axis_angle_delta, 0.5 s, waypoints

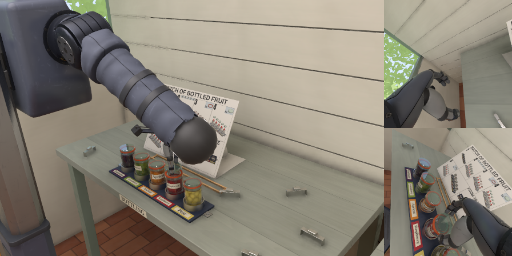R 336 -155 126, 0 0 -100, 71 71 0, 54, tips 15 12 124, 24 81 126, 6 81 125, -10 42 56, -22 42 51. L 368 470 320, 0 0 -100, -91 -42 0, 69, tips 16 -5 125, 23 -88 125, 7 -89 126, -10 -40 66, -21 -39 60. Base. Camera -304 -963 700, 62 68 -40, 72 -69 -6

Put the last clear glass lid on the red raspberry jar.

right position: 0.1 0.3 -2.2; rotation: -0.80 0.60 0.02 0.7; gripper: 3.9; thumb: 0.0 0.3 0.0; index: 0.0 -0.1 0.0; middle: 0.0 -0.1 0.0; ring: 0.0 0.1 0.0; little: 0.0 0.0 0.0
left position: 0.0 0.0 0.0; gripper: 6.9; thumb: 0.0 0.0 0.0; index: 0.0 0.0 0.0; middle: 0.0 0.0 0.0; ring: 0.0 0.0 0.0; little: 0.0 -0.1 0.0
base: 0.0 0.0 0.0
